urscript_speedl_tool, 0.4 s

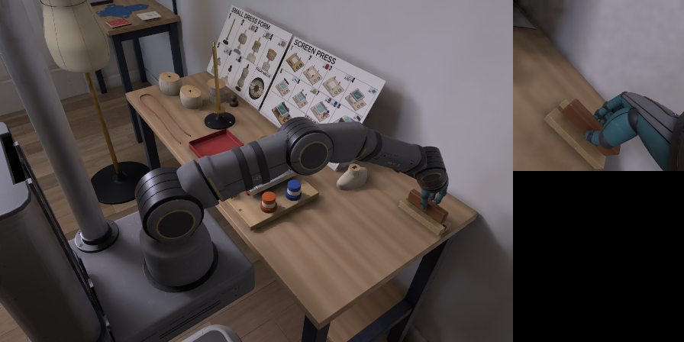R 448 706 711, 0 100 0, 83 0 56, 14, tips 13 25 104, 18 52 105, 3 52 105. Base. Camera 762, 0 64 77, 100 0 0

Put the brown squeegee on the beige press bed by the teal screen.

speedl(in_tool([0.018, 0.003, -0.121, -0.16, -0.03, 0.13]), a=5)
rq_move(255)
set_thumb([0.000, -0.005, 0.002])
set_index([0.000, 0.000, 0.000])
set_middle([0.000, 0.000, 0.000])
set_base([0.000, 0.000, 0.000])
